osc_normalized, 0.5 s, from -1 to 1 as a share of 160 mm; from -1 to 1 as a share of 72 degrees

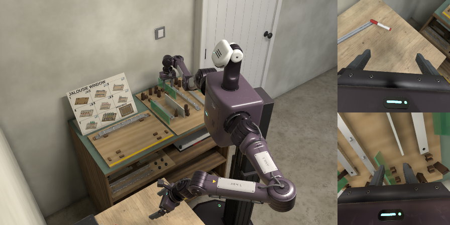R 148 -775 134, 0 0 -100, 100 4 0, 44. L 473 272 265, 56 -32 -77, -50 -87 0, 110. Base. Camera 606 1066 1425, -19 -75 -63, -97 26 -2

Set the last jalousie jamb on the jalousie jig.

[-0.602, -0.017, -0.277, 0.002, -0.002, 0.225, 0.21, -0.002, 0.000, 0.001, 0.000, 0.000, 0.000, -1.00, 0.000, 0.000, 0.000]
